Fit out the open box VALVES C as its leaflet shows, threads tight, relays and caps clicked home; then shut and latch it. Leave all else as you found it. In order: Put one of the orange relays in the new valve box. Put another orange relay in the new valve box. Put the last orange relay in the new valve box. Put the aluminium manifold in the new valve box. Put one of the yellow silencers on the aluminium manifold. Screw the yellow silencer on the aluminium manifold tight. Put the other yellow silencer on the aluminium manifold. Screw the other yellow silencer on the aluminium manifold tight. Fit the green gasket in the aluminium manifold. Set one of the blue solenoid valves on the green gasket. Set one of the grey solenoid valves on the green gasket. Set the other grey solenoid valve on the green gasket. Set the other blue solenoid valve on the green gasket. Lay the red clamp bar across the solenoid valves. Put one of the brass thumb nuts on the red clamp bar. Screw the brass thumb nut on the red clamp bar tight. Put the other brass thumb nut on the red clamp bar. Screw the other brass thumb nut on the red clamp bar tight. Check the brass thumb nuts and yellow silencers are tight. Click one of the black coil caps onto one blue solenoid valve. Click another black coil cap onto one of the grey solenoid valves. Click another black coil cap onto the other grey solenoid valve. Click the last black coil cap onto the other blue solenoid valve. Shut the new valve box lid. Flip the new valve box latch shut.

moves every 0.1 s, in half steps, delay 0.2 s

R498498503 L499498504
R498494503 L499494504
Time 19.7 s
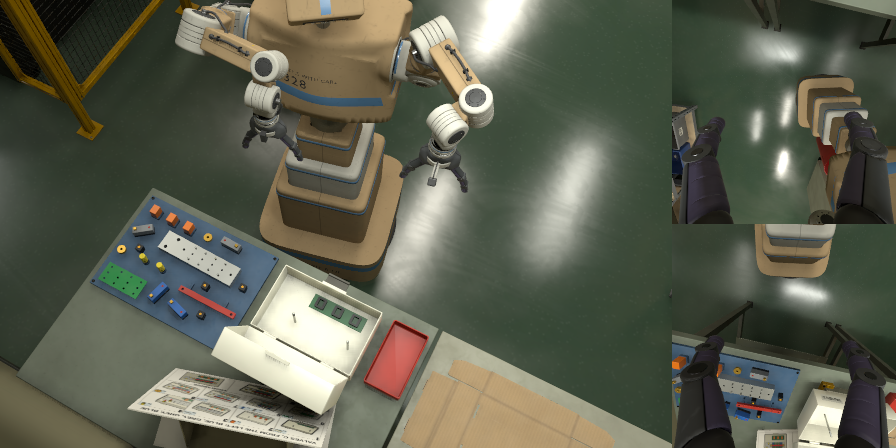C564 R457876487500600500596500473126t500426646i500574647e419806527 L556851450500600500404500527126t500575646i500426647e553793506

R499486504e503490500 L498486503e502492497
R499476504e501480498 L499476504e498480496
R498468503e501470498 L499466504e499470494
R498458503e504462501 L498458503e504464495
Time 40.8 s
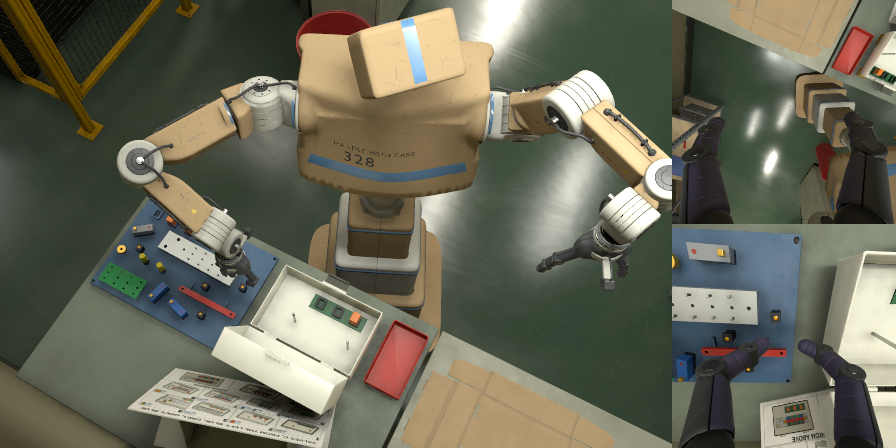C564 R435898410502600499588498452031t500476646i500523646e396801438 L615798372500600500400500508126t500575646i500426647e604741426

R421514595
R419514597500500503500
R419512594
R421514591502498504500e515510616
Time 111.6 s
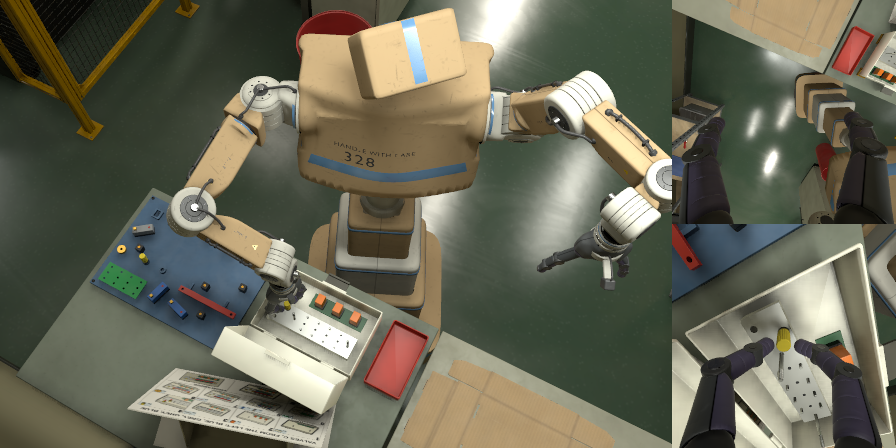C564 R467905392500600500576500565023t500480645i500520646e425806410 L615798372500600500400500508126t500575646i500426647e605741426

R499498504500396500500i500495500
R500496503500434500500t500505500i500494500
R499498502500482500500t500506500i500499500
R499498502500520500500t500506500
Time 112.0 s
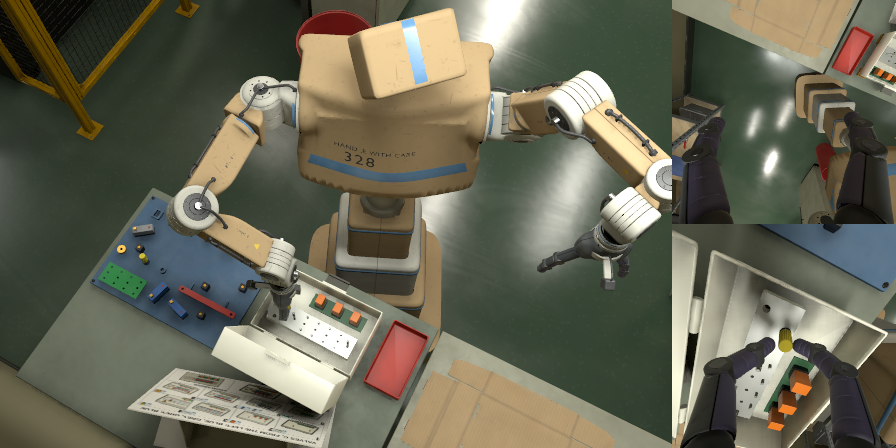C564 R467905392500600500503500600018t500483646i500517647e426803409 L615798372500600500400500508126t500575646i500426647e604741426

R499498502500540500500t500503499i500493498
R499498502500548500500t500510495i500479491
R498498503500552500500t500518490i500468484e499504502
R498496503500552500500t500520489i500467482
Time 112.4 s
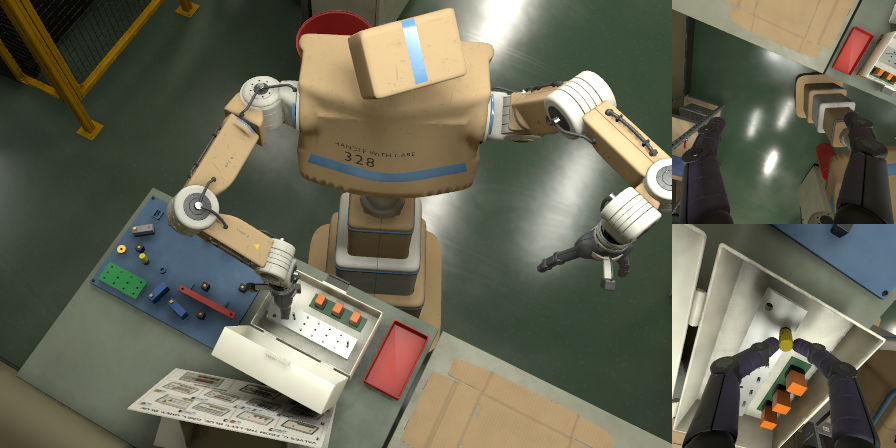C564 R467905392500600500509500600013t500487647i500516647e426804409 L615798372500600500400500508126t500575646i500426647e604741426

R498496503500552500500t500521489
R499496504499552502500
R499496504499552502500i500469483
R499496504500550500500
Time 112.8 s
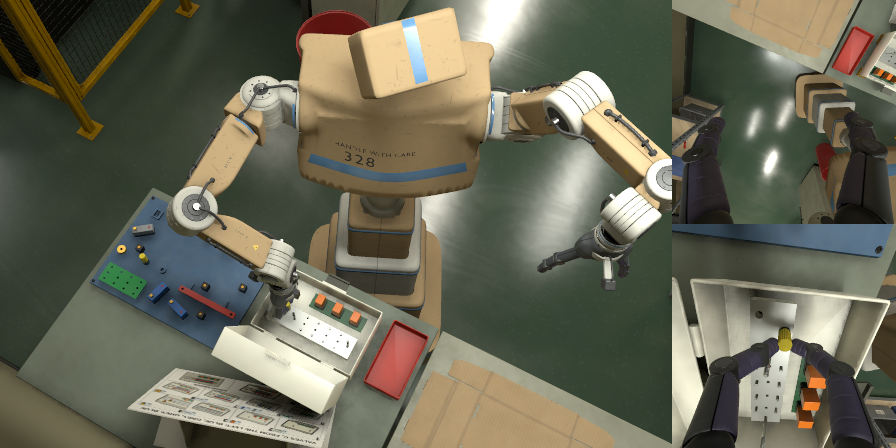C564 R467905392500600500546500589009t500488646i500513647e425805409 L615798372500600500400500508126t500575646i500426647e604741426

R499496504500550500500
R499496504500550500500t500520490i500470484
R499496504500550500500
R502496504500552500500e500504500
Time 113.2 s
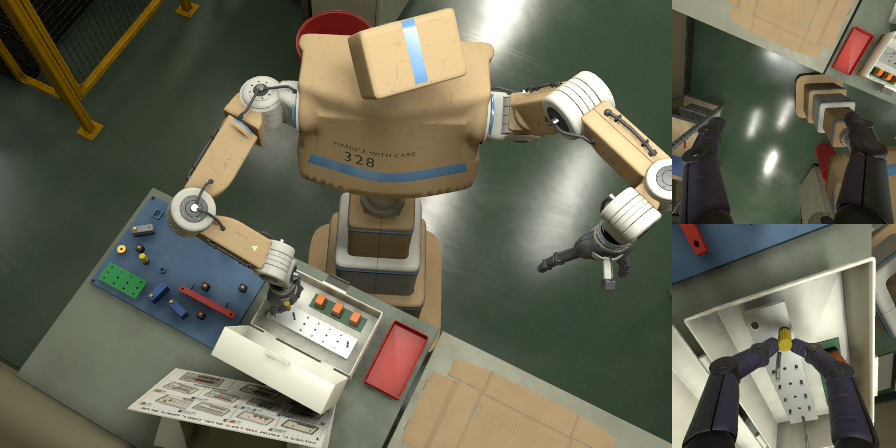C564 R467905392500600500577500564008t500488646i500513647e425807410 L615798372500600500400500508126t500575646i500426647e604741426

R502496504500550500500
R502496504500550500500
R502496504500550500500
R502496504500550500500
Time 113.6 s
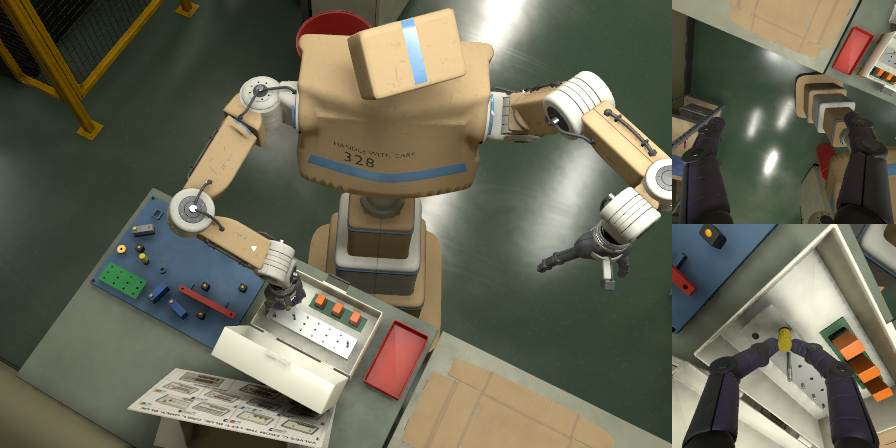C564 R466905392499600500595501530009t500488646i500513647e424808410 L615798372500600500400500508126t500575646i500426647e604741426

R504496505501550498500t500519490i500471485
R504496505501538498500i500472485e500500500
R500496503500494500500
hold
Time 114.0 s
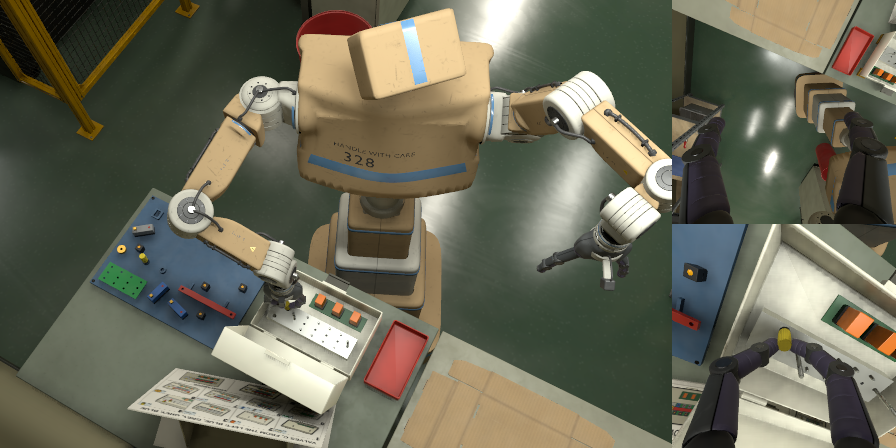C564 R466905392499600500600501492009t500488646i500513647e424810411 L615798372500600500400500508126t500575646i500426647e604741426

hold
hold
hold
Rt500516493i500477489
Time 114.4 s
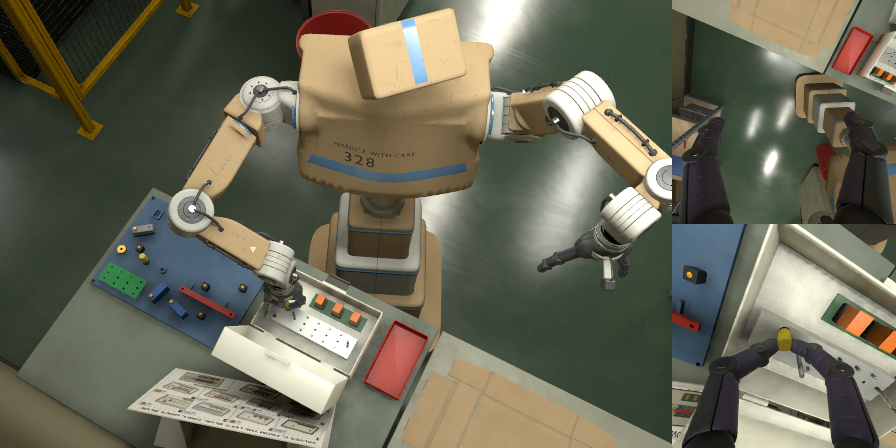C564 R466905392499600500600501495009t500488646i500513646e424810410 L615798372500600500400500508126t500575646i500426647e604741426

Rt500506498i500491497
Rt500499500i500501500
Rt500497500i500503500
R500498503t500496500i500505500
Rt500493499i500507499
hold
Rt500496500i500503500
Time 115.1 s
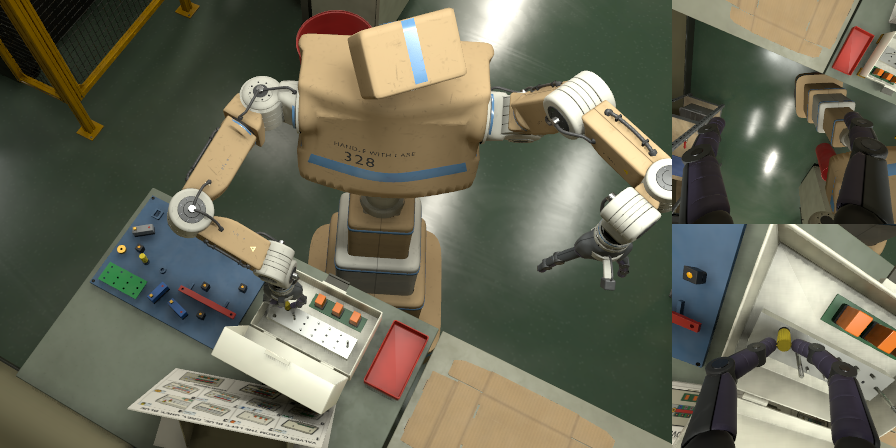C564 R466905392499600500600501495017t500483646i500516647e424810410 L615798372500600500400500508126t500575646i500426647e604741426

Rt500499500
hold
R500494503
R498470503
R492446504t500499500i500501500e490458503
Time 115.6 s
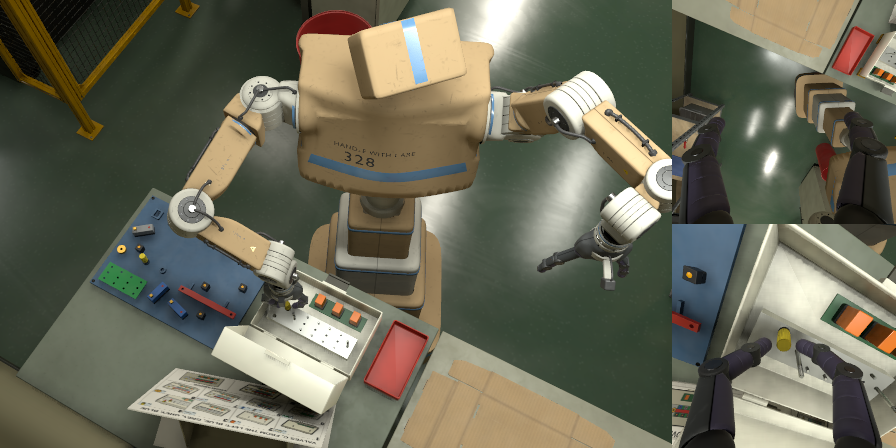C564 R466905392499600500600501495026t500479646i500521647e424810410 L615798372500600500400500508126t500575646i500426647e604741426

R460444520500494500500e463450522
R421456535500490500500e430464550
R397478543500490500500e417482567
R387494547502490501500
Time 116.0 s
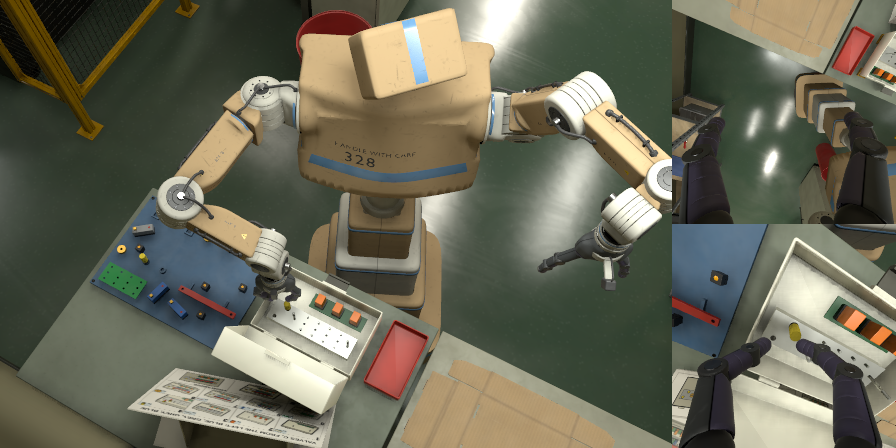C564 R460895394499600499600500497027t500478646i500521647e419802413 L616798372500600500400500508126t500575646i500426647e604741426

R388504546502488501500
R389508547500488500500
R387510547500488500500
R391510545500488500500
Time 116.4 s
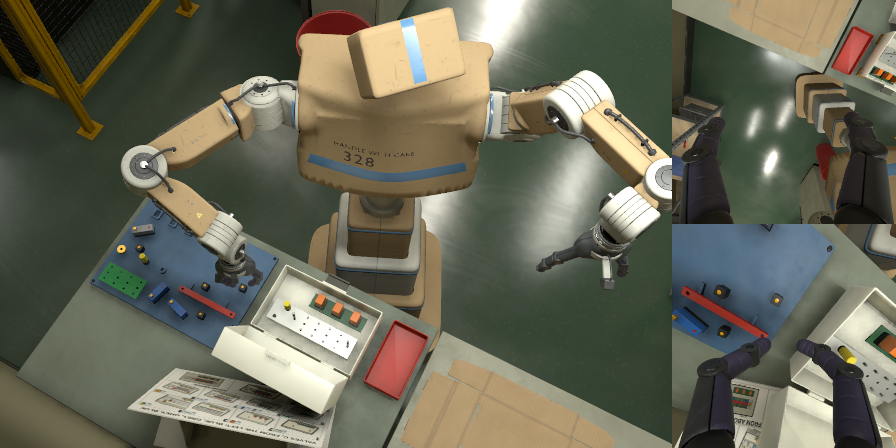C564 R436894404500600500600500506027t500478646i500522647e401800430 L615798372500600500400500508126t500575646i500426647e604741426

R391510545502490501500
R391512545500490503500
R389512547499488502500
R389510547499488502500
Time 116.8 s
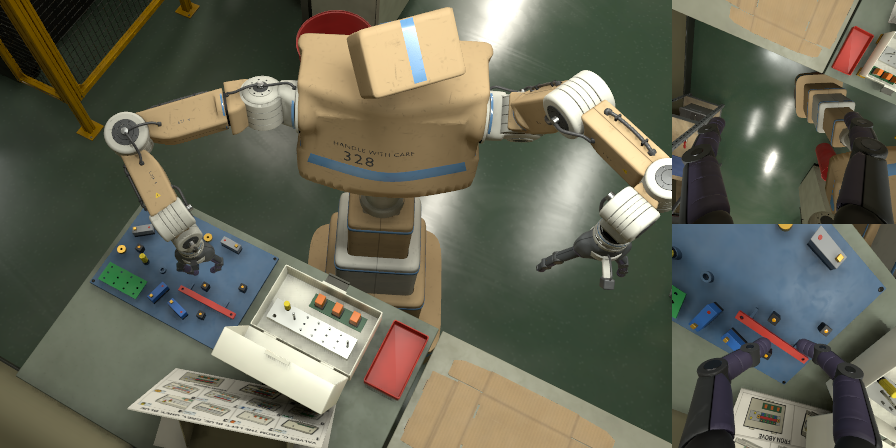C564 R411897413501600500599499514027t500478646i500522647e389803453 L615798372500600500400500508126t500575646i500426647e604741426

R392510547500488503500
R395510546500488503500
R397512543499488502500
R407512537499490502500
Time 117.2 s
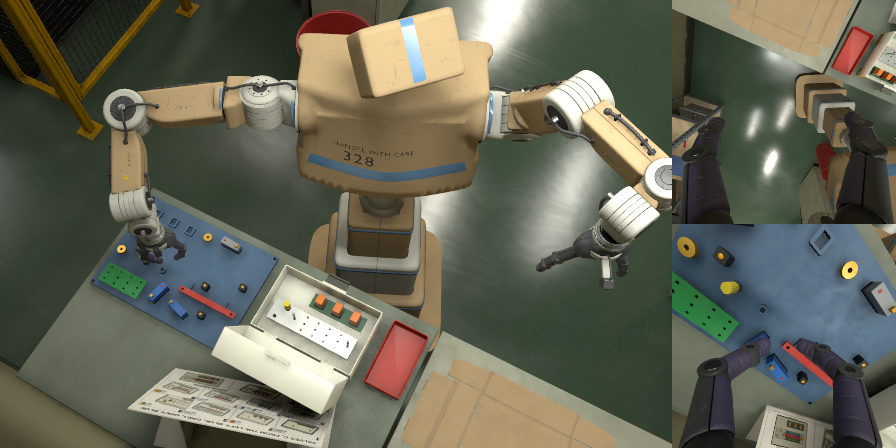C564 R387900423501600500597499523027t500478646i500522647e387806470 L615798372500600500400500508126t500575646i500426647e605741426

R434516528500492503500
R464518515
R488512506
R499502502
